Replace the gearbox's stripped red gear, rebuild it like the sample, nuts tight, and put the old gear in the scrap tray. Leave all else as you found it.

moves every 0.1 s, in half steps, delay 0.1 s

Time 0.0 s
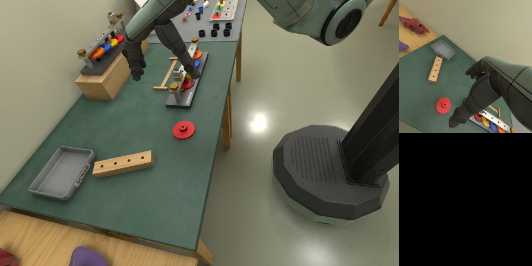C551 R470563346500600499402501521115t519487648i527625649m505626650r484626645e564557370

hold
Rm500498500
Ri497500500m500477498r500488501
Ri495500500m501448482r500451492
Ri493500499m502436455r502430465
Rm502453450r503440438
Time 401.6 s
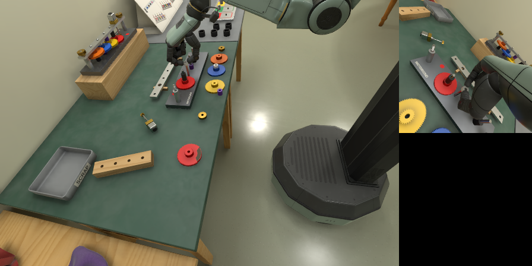C551 R470604417501600500401501486003t522539628i524570630m508553578r487551569e580570405

R502506501500498500500
R500508500500494500500
R497510501500490500500
R500512500500488500500
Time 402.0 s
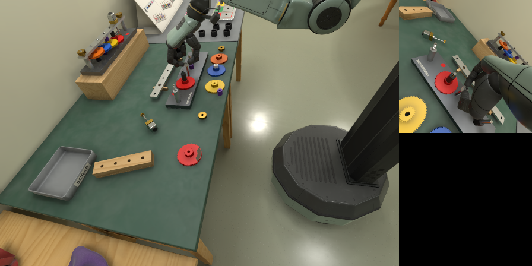C551 R470606417501600500402501483003t522539628i524570630m508553578r487551569e580570406

R502512501500486500500
R500510500499484502500
R499510502500482500500
R499512502500482500500
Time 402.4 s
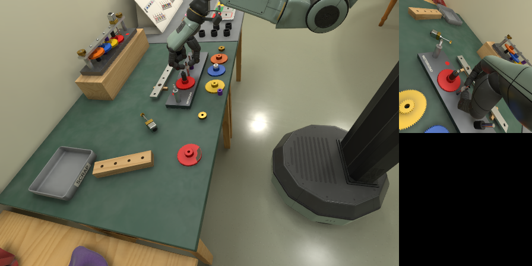C551 R470608417501600500404501471003t522539628i524570630m508553578r487551569e579569407

R498512499500484500500
R500510500500486500500
R500510500498486499500
R498510499498488499500
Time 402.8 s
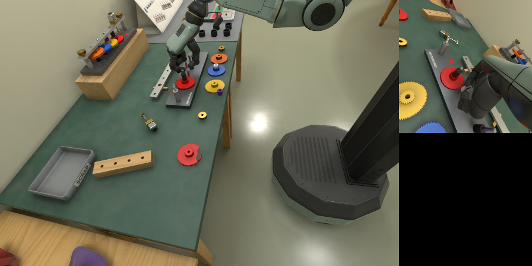C551 R470611417501600500409501460003t522539628i524570630m508553578r487551569e577568408

R498508499
R501508498
R501508498
R501508498
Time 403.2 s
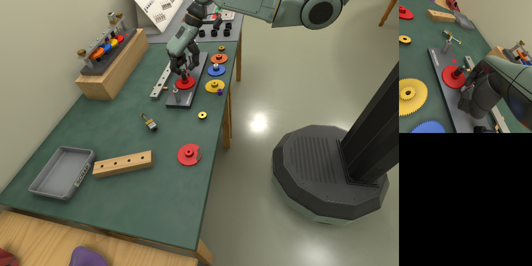C551 R470613417501600500410501456003t522539628i524570630m508553578r487551569e576568409

hold
hold
hold
Rt500503499
